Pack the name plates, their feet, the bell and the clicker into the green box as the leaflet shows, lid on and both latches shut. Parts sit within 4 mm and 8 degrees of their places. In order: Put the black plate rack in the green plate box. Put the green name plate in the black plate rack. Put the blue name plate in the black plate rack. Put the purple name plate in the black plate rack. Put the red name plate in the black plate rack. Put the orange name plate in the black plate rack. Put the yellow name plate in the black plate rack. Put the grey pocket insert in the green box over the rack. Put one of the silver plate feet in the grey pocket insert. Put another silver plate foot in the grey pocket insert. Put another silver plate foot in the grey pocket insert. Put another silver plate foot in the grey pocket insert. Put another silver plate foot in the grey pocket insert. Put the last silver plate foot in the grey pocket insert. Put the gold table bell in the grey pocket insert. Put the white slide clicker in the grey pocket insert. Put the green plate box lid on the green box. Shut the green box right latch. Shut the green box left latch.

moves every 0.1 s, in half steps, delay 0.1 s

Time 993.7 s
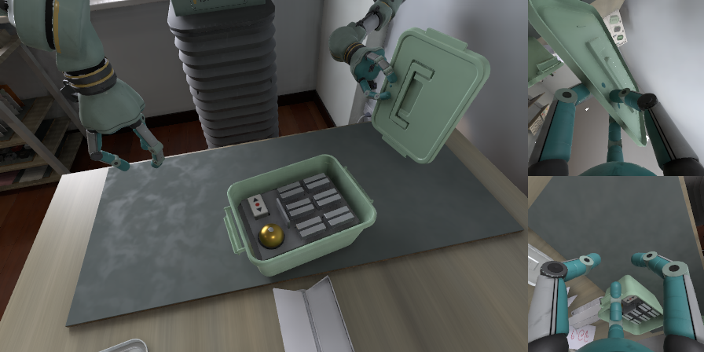C550 R436583341500600500582500557049t500467646i528516646m471516646e388522393 L571588397533500405594505533018t500498642i520486647m480486647e597571504

L494484487487500527500
L496484487486500529500
L495484485487500531500
L495486485487500531500
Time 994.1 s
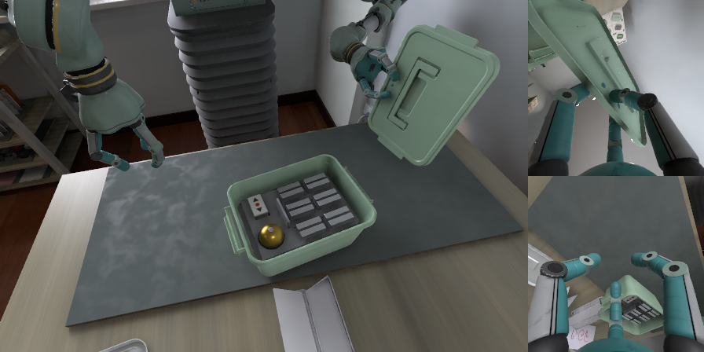C550 R436583341500600500582500557049t500467646i528516646m471516646e388522393 L570586395533499406593520532018t500498642i520486647m480485647e596573503

L493486485487500531500e491514486
L493488485487500531500
L494486487487500531500
L494488487487500531500
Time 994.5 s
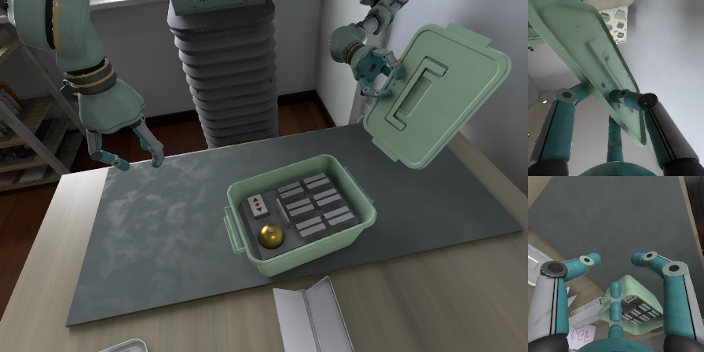C550 R436582341500600500582500557049t500467646i528516646m471516646e388522393 L570585392533498406588538530018t500498642i520486647m480485647e595575502

L494488487487500531500
L492488488487500531500
L490490488487500531500
L488490489487500531500
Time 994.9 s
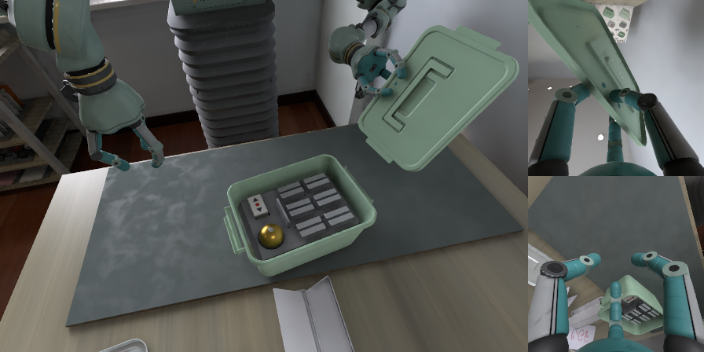C550 R436583341500600500582500557049t500467646i528516646m471516646e388522393 L569583390534497406580555526018t500498642i520486647m480486647e593578501

L488490487487500531500
L488488487487500531500
L488488487486502529500
L488490489484502530500
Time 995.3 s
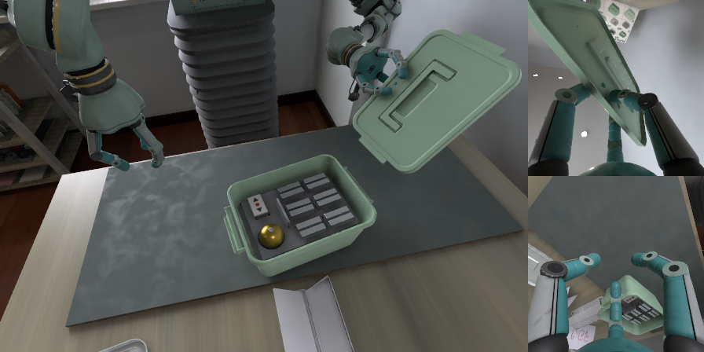C550 R436583341500600500582500557049t500467646i528516646m471516646e388522393 L568582388534496406569569522018t500497642i520486647m480485647e591583499

L486490490484504530500e486524488
L487492491484502530500
L486490490484502530500
L486492490484502530500
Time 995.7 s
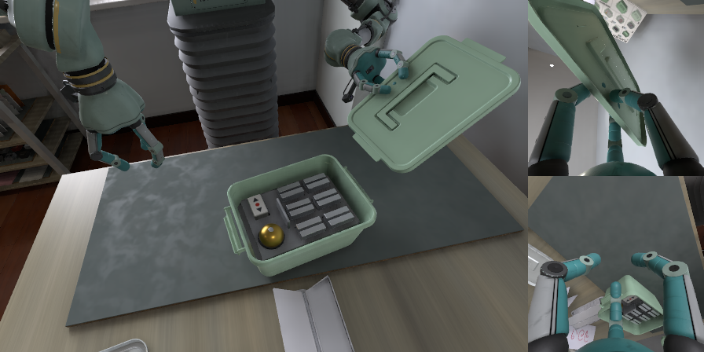C550 R436583341500600500582500557049t500467646i528516646m471516646e388522393 L566581386534493406557581515018t500498642i520486647m480486647e588587498

L484492488484504530500
L484494490484504530500
L482494491484504530500
L482494491484502530500e473530487
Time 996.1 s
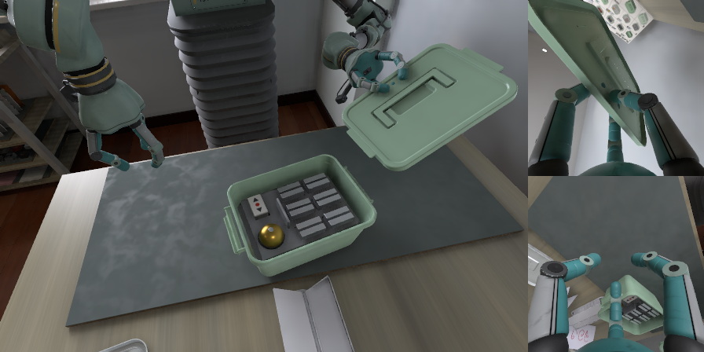C550 R436582341500600500582500557049t500467646i528516646m471516646e388522393 L564581384534491406542590507018t500497642i520486647m480485647e585592496

L482494491484502530500i500505498m500506499
L482494491484502530500i500508497m500508498
L482494491484504530500i500511496m500511497
L482496491484504530500i500517496m500517496
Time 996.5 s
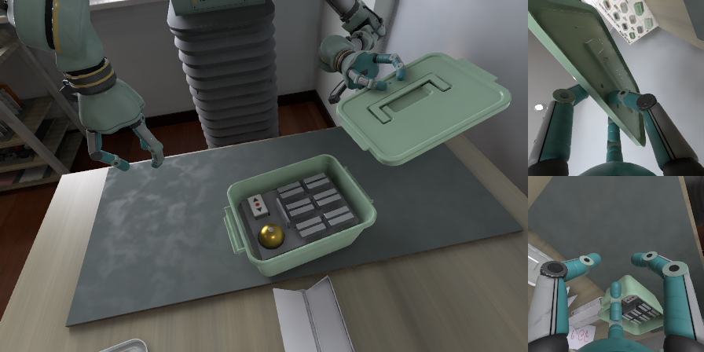C550 R436583341500600500582500557049t500467646i528516646m471516646e388522393 L562580382534488407527596498022t500495640i520483647m480483647e581596495

L483496493484502528500i498519496m502519495
L483496493485502528500i495520496m504520495
L486496494488502523500
L490494495491502518500
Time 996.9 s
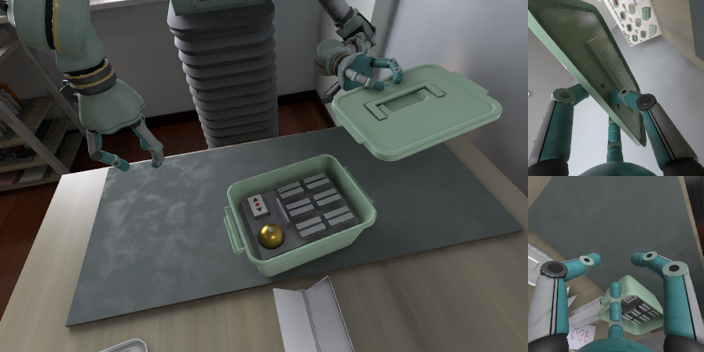C550 R436583341500600500582500557049t500467646i528516646m471516646e388522393 L559580380535486407512599489019t500497641i520485647m480485646e575602494

L493496498
hold
hold
hold
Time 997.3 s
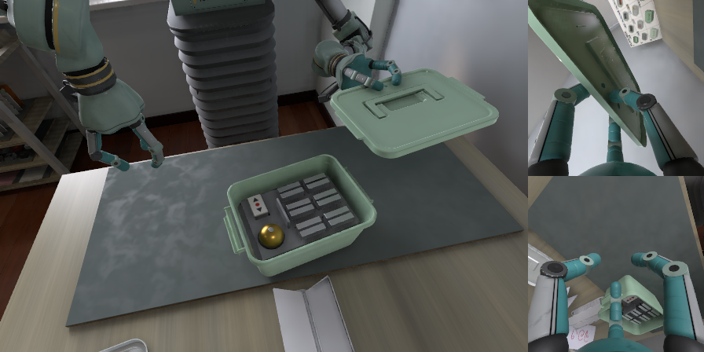C550 R436583341500600500582500557049t500467646i528516646m471516646e388522393 L558580379535485407506599486019t500497641i520485647m480485647e573604493

L489498497e496502487
L477500493498500501500
L457504482
L439506473497500499500
L422510465496500499500e434538443
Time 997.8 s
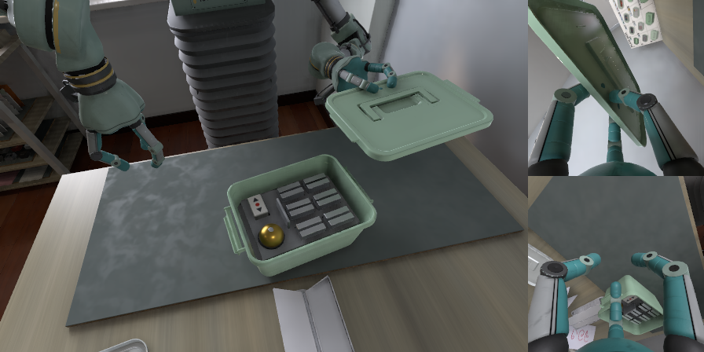C550 R436583341500600500582500557049t500467646i528516646m471516646e388522393 L555581378535485408505599486019t500497641i520485647m480485647e571605491

L410512459495500497500
L403514459
L402514459e414532439
L402516461497500499500
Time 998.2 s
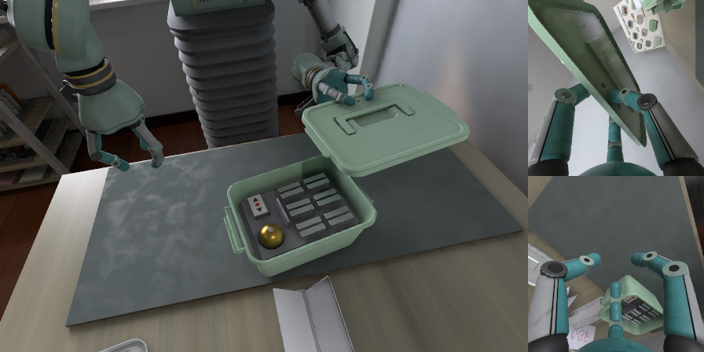C550 R436583341500600500582500557049t500467646i528516646m471516646e388522393 L541583371535483408506599484018t500498641i520485647m480485647e560612482

L402516461496500499500
L402516461e414518447
L402516461496500499500
L404516461
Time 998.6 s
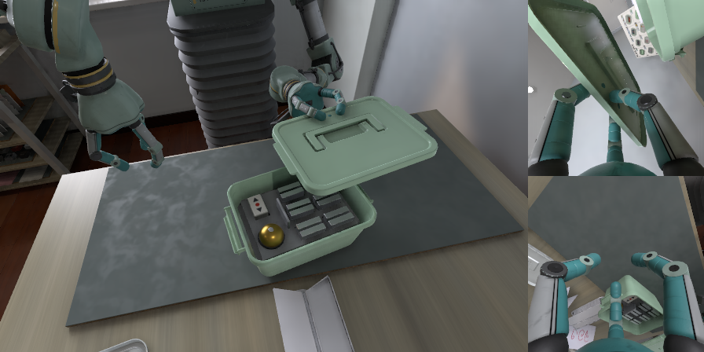C550 R436583341500600500582500557049t500467646i528516646m471516646e388522393 L526586364535481408507598482019t500497641i520485647m480485647e546616474

L407518464497500499500e421504453
L415520470497500499500
L425524475
L435528478
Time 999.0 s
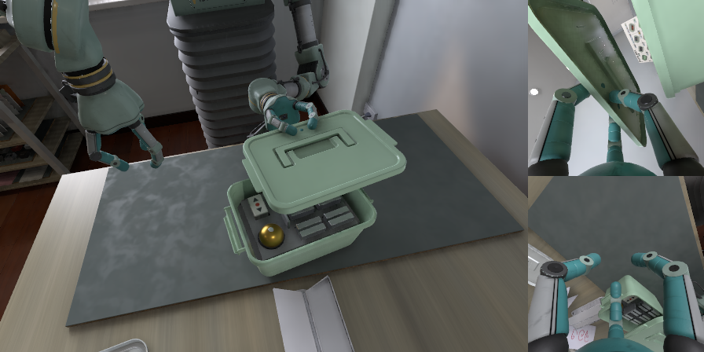C550 R436583341500600500582500557049t500467646i528516646m471516646e388522393 L512589358536480409507598481019t500497641i520485647m480485647e533618467

L442530480
L451530484
L459528490
L470526492
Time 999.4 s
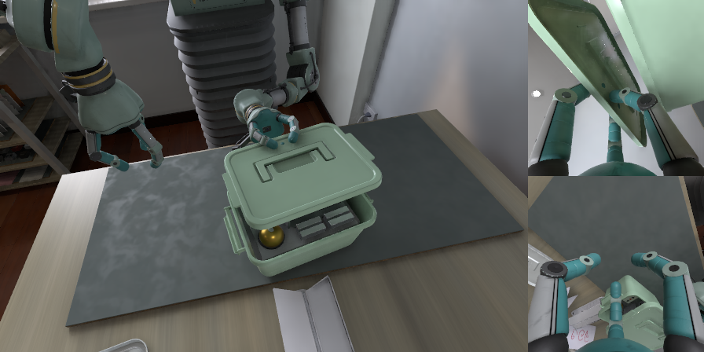C550 R436583341500600500582500557049t500467646i528516646m471516646e388522393 L502594354536479409507598481018t500498641i520485647m480485647e524618464

L478524496
L489522497
L496520499e498498492
hold
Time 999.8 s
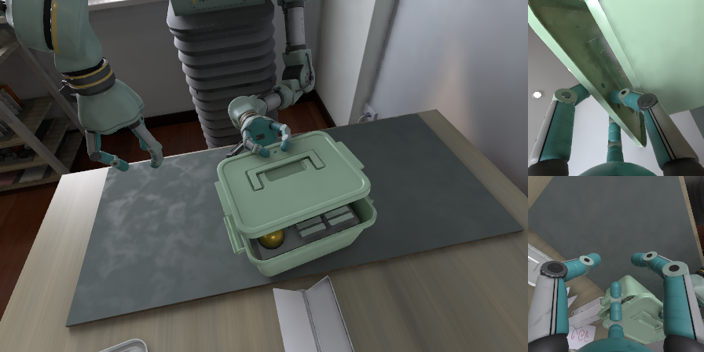C550 R436583341500600500582500557049t500467646i528516646m471516646e388522393 L499599353536479409508598481019t500497641i520485647m480485647e520618463

L501506502
hold
hold
hold
hold
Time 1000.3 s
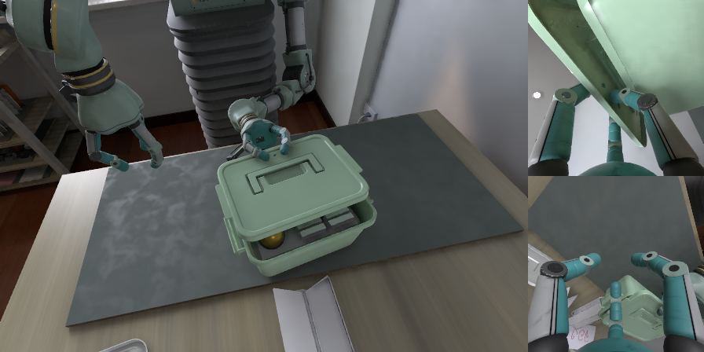C550 R436583341500600500582500557049t500467646i528516646m471516646e388522393 L499600353535479409507598481018t500497641i520485647m480485647e521618462

hold
L503496503
L505496503
hold
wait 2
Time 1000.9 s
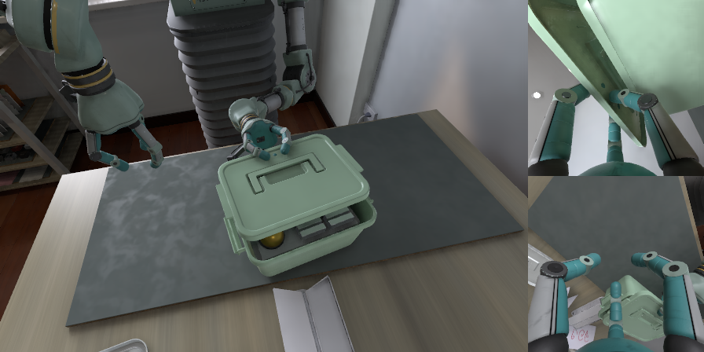C550 R436583341500600500582500557049t500467646i528516646m471516646e388522393 L499600353535480409507598481019t500497641i520485647m480485647e521618463

hold
L503502503
L503506503
L503512501498502501500
L501512502
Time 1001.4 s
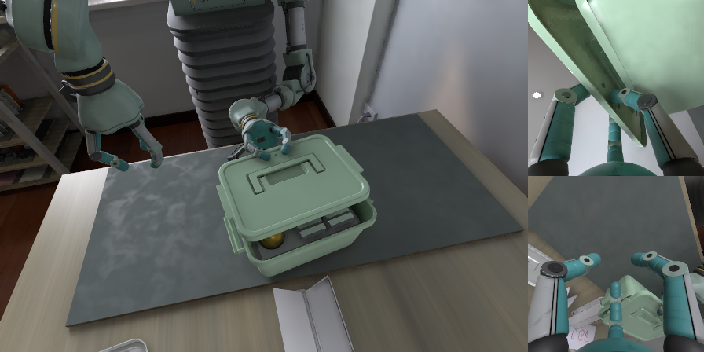C550 R436583341500600500582500557049t500467646i528516646m471516646e388522393 L499601353535480409507598481018t500497641i520485647m480485647e521618463

L501512502
L501510502
L503508501
L502506499
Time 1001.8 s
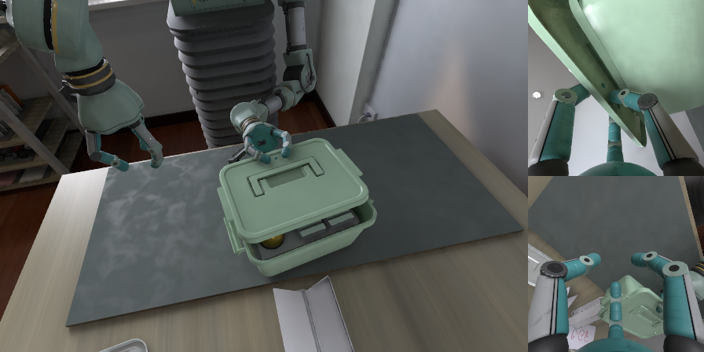C550 R436583341500600500582500557049t500467646i528516646m471516646e388522393 L499603353535479409507598480019t500497641i520485647m480485647e521618463

L503506501
L501506502
hold
hold
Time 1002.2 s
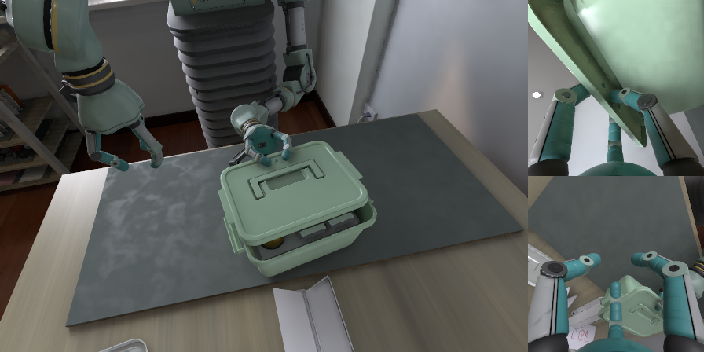C550 R436583341500600500582500557049t500467646i528516646m471516646e388522393 L500605353535479409507598480018t500498641i520485647m480485647e521618463

hold
hold
Lt500489492i500502500m500502500
Lt500501500i500501500m500501500
Lt500502500i501500500m499500500
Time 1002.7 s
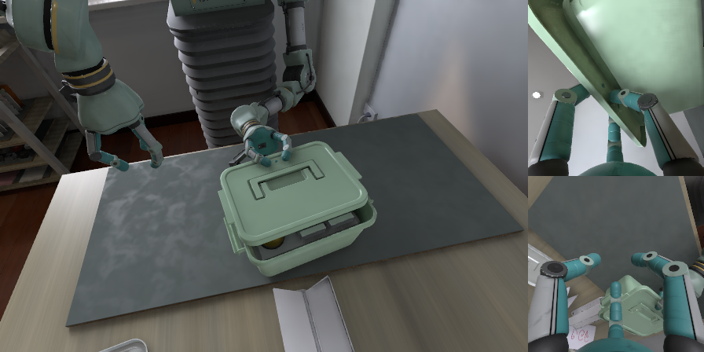C550 R436583341500600500582500557049t500467646i528516646m471516646e388522393 L499605353535479409507598480020t500497641i520484647m480484647e521618463

Lt500503500i503500500m497500500
Lt500503499i504499499m496499499
Lt500512501i508498500m492498500
Lt500529503i513495499m486495499
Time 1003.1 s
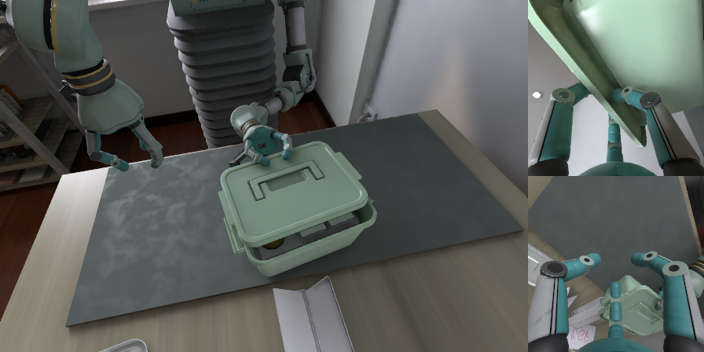C550 R436583341500600500582500557049t500467646i528516646m471516646e388522393 L499605353535479409507598480022t500501641i522483647m477483647e521618463

L503498501t500534503i519492500m480492500
Lt500532503i522490500m478489500
Lt500521502i515493500m485493500
Li506497499m494497499
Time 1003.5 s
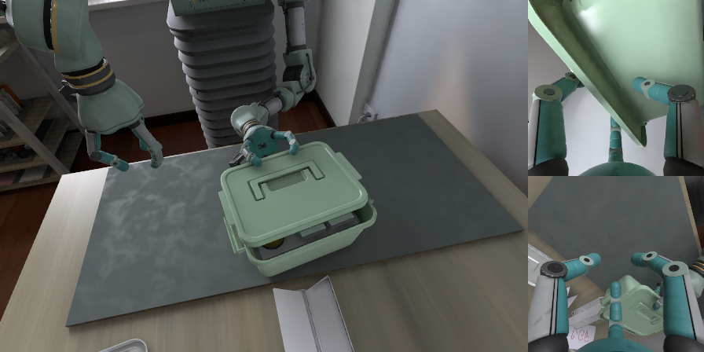C550 R436583341500600500582500557049t500467646i528516646m471516646e388522393 L500605353535479409507598480076t500538646i543475647m457474647e521618463

Li498501499m501501499
Li495503500m504503500
Lt500501500i495503500m505503500
Lm505503500
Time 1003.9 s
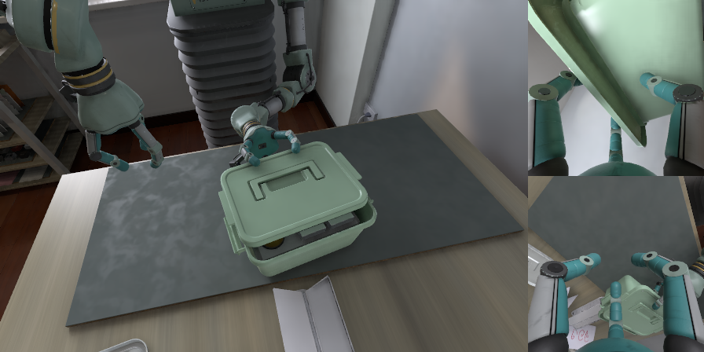C550 R436583341500600500582500557049t500467646i528516646m471516646e388522393 L500605353535479409507598480082t500545647i543475647m455474646e521618463

Lm504502500
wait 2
L499492504
L499488509
L496488516e506498500
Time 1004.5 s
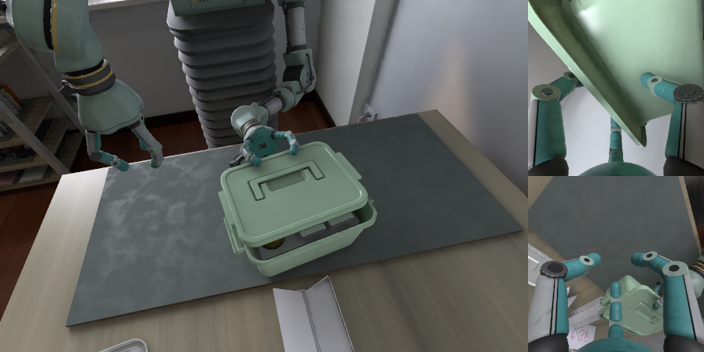C550 R436583341500600500582500557049t500467646i528516646m471516646e388522393 L500605353535479409507598480077t500546647i541476647m460477646e521618463

L494490523
L491492532e511502509
L501496502e499498496
hold
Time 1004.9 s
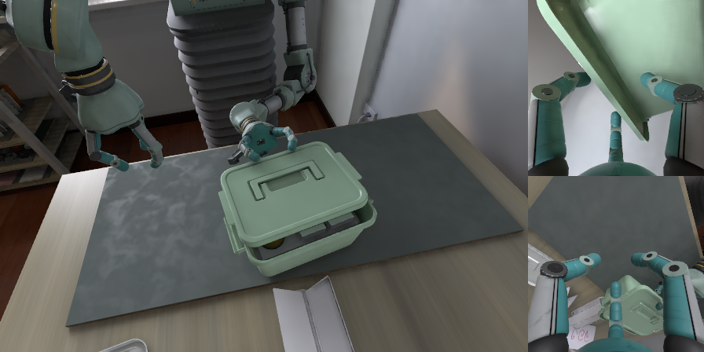C550 R436583341500600500582500557049t500467646i528516646m471516646e388522393 L499604355535479409507598480077t500546647i541476647m460477646e522619464

hold
hold
L503498501
hold
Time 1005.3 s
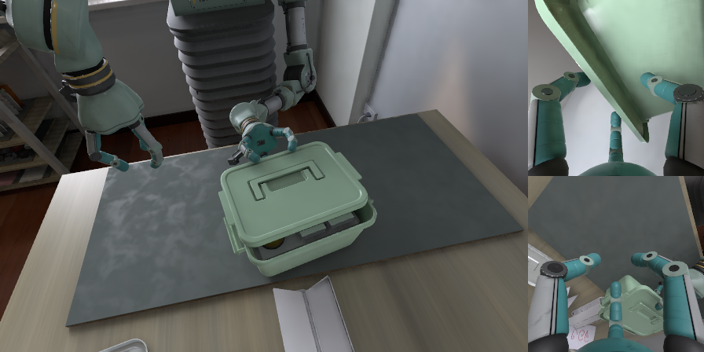C550 R436583341500600500582500557049t500467646i528516646m471516646e388522393 L499604354535479409507598480077t500546647i541476647m460477646e522618464

Le514492485
Le534480467
Le549466449
Le554456439
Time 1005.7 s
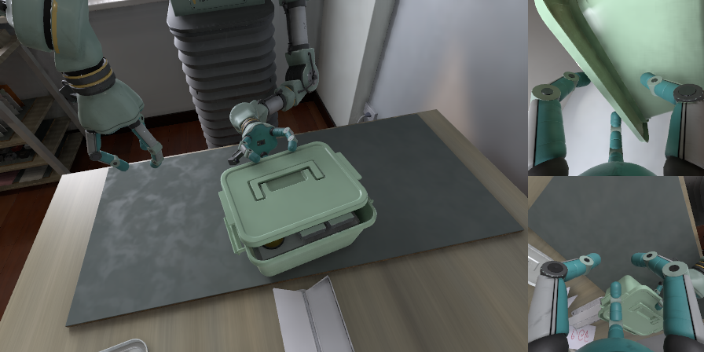C550 R436583341500600500582500557049t500467646i528516646m471516646e388522393 L499604354535479409507598480077t500546647i541476647m460477646e524618462

Le553450435
Le548446433
Le540442433
Le534440433
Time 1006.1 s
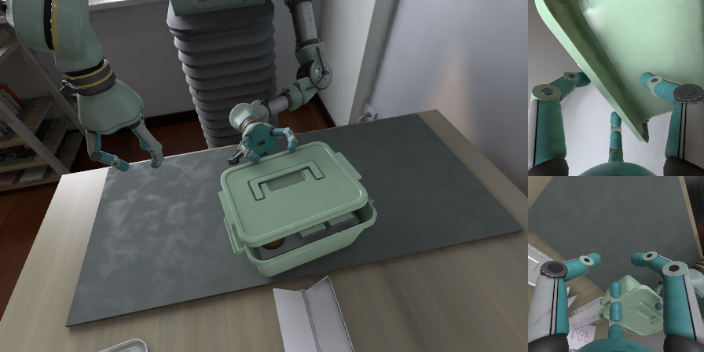C550 R436583341500600500582500557049t500467646i528516646m471516646e388522393 L499604354535479409507598480077t500546647i541476647m460477646e532611453

Le526438435
Le520438437
Le514436437
Le508436439
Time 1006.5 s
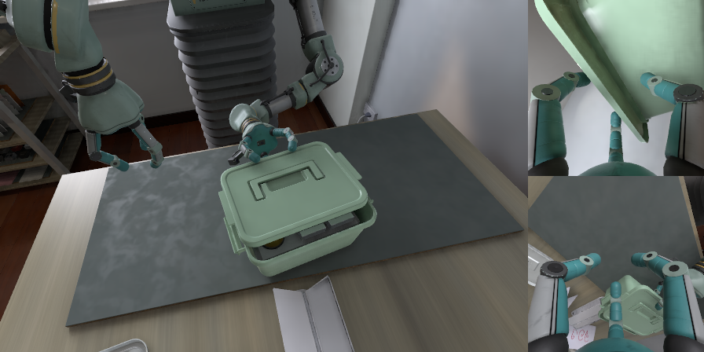C550 R436583341500600500582500557049t500467646i528516646m471516646e388522393 L499604354534479409507598480077t500546647i541476647m460477646e538601444

Le501436441
Le497440449
hold
hold
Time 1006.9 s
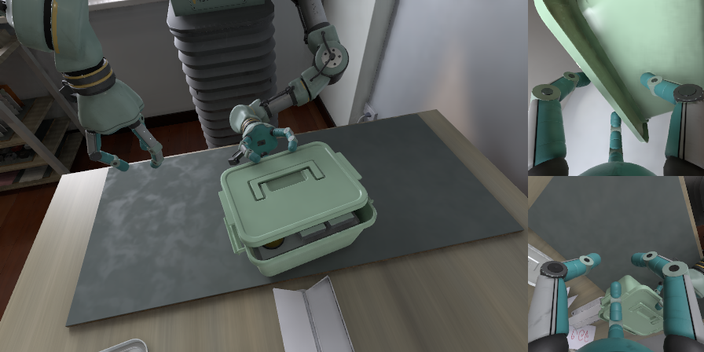C550 R436583341500600500582500557049t500467646i528516646m471516646e388522393 L499604354534479409507598480077t500546647i541476647m460477646e539592435

hold
hold
hold
L497496511
L494496521
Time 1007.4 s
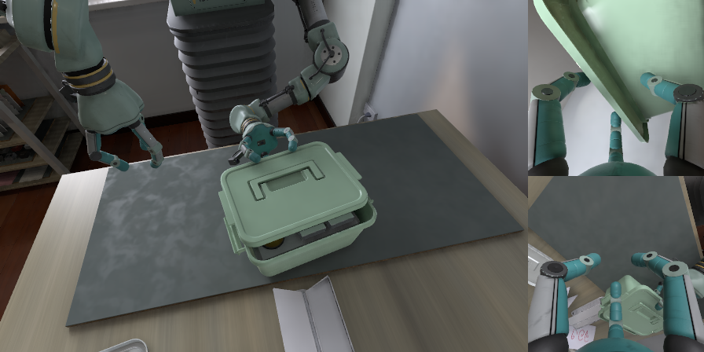C550 R436583341500600500582500557049t500467646i528516646m471516646e388522393 L499604354535479409507598480077t500546647i541476647m460477646e539589433

L492496534
L490496541e501512510
L490498541
L488500537500500500500
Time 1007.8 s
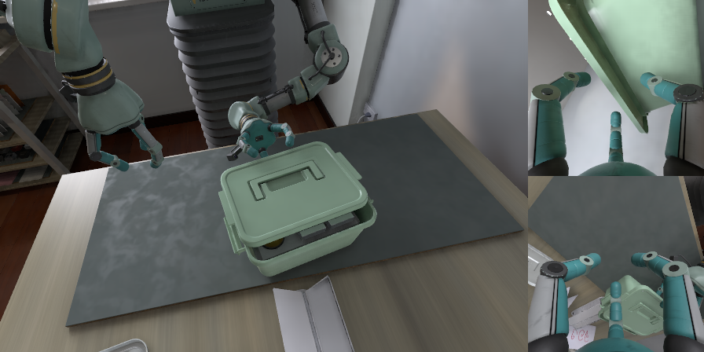C550 R436583341500600500582500557049t500467646i528516646m471516646e388522393 L497604359535479409507598480077t500546647i541476647m460477646e539591434

L492504528504500501500
L496506520507500502500
L499508511509500503500
L500508506509500503500
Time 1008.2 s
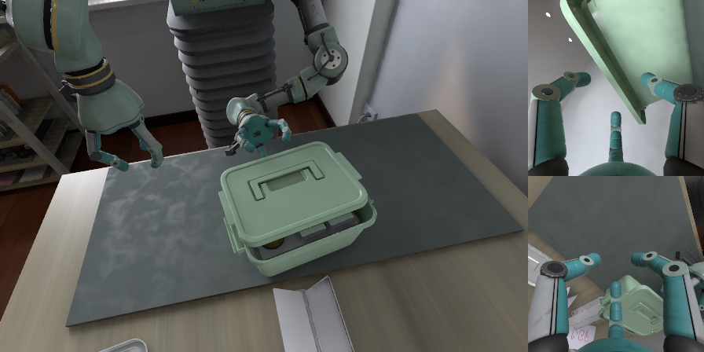C550 R436583341500600500582500557049t500467646i528516646m471516646e388522393 L496605363535482408506598483077t500546647i541476647m460477646e539593436

L499510503509500503500
L501510502509500503500
L501510502509500503500
L501510502509500503500
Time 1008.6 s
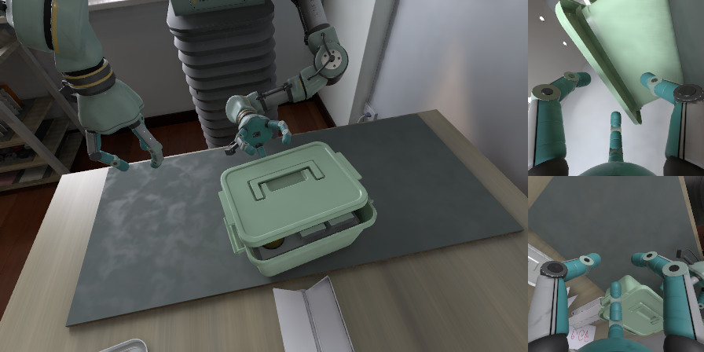C550 R436583341500600500582500557049t500467646i528516646m471516646e388522393 L496607363535487407504599488077t500546647i541476647m460477646e539594436

L501510502509500503500
L500508500509500503500
L503506497509500503500
L504504492
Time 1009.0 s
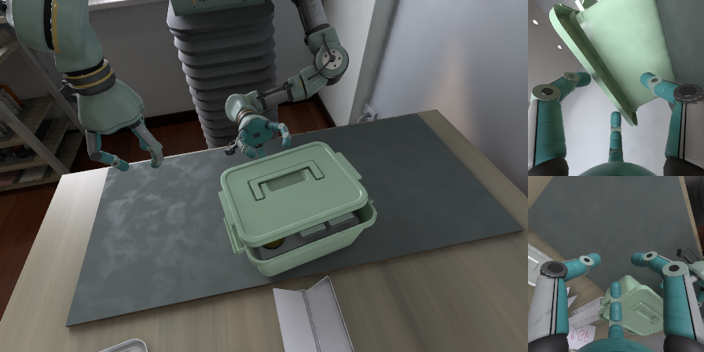C550 R436583341500600500582500557049t500467646i528516646m471516646e388522393 L496609363535493407503600493077t500546647i541476647m460477646e540594437

L507500487
L508500485e498484486
L507498483
L507498483
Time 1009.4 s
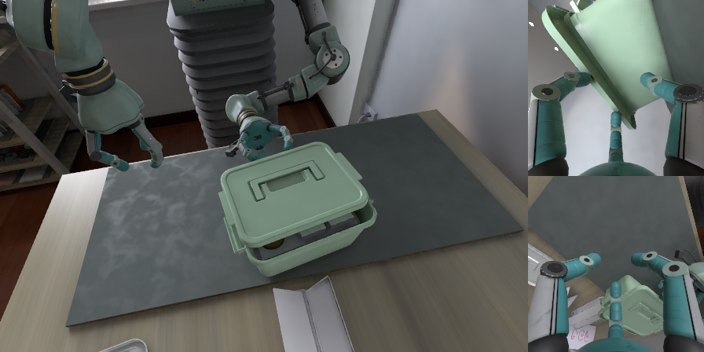C550 R436583341500600500582500557049t500467646i528516646m471516646e388522393 L497610361535495407502600495077t500546647i541476647m460477646e540593436

L507496483
L507496483
L507496483
L507498483
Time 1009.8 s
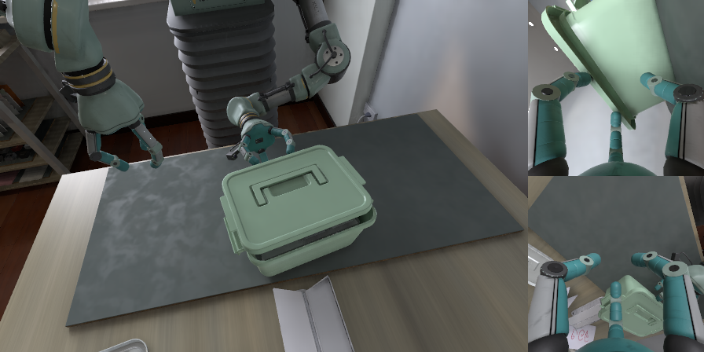C550 R436583341500600500582500557049t500467646i528516646m471516646e388522393 L498610358535495407502600495077t500546647i541476647m460477646e540591434

L509498482
L509498482
L509496482
L507496483
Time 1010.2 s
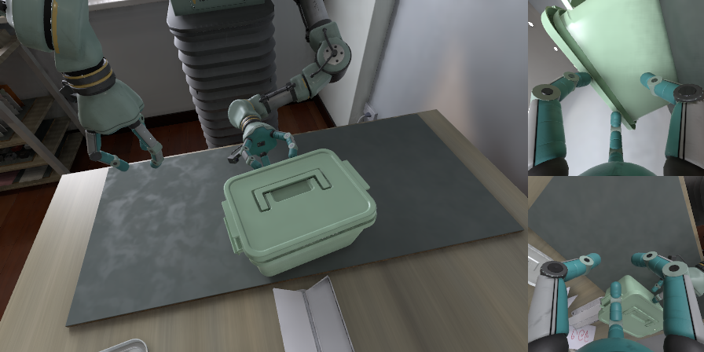C550 R436583341500600500582500557049t500467646i528516646m471516646e388522393 L499610355535495407502600495077t500546647i541476647m460477646e540589433

hold
L503496495
L502496499
hold
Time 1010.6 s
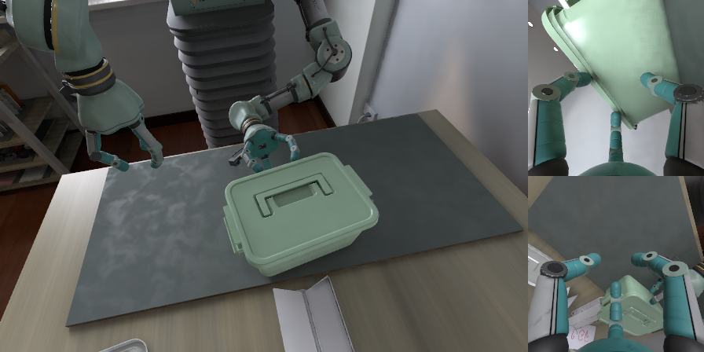C550 R436583341500600500582500557049t500467646i528516646m471516646e388522393 L500610353535495407502600495077t500546647i541476647m460477646e540588432

hold
R503498501499502498500t500491500i508505500m492505500 L499496504t500504500i503499500m496498500
R504500499500504494500t500483500i515509500m485509500 L499496509
R507504496500510485500t500484500 L495494516m496498500
R510508491502514479500i509505500 L493494523i501499500m499499500e498504501
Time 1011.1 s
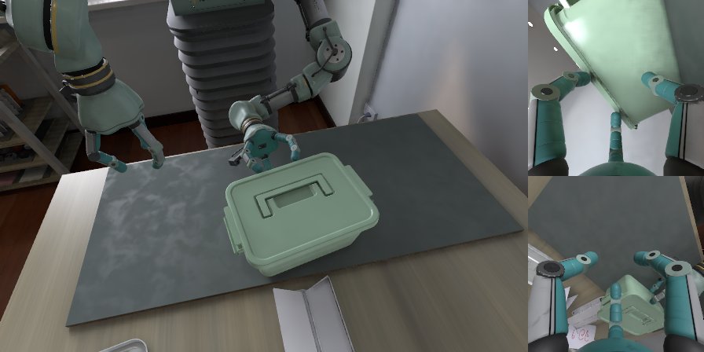C550 R436583341501600500583499556063t500460646i534520646m466520646e388522393 L500610353535495407502600495081t500549647i542476647m458476647e540588432

R511512488502516474500 L493492525
R512516486503518470500 L498494526
R514516483503520468500 L508492525502502499500
R517516482503522468500 L518494526504504501500
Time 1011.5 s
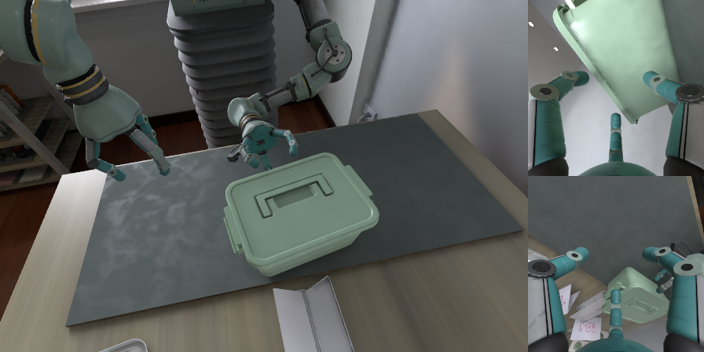C550 R438585339514599501586488549083t500450646i543524646m457525646e385527393 L498609356535495406502600495084t500550647i543475647m457475646e541589433

R517516482501522468500 L532492523504508501500
R518516484500522466500 L543490524506510500500
R516516485500522466500 L554488527506514500500e577460512
R518514484502522466500 L561486529509516501500
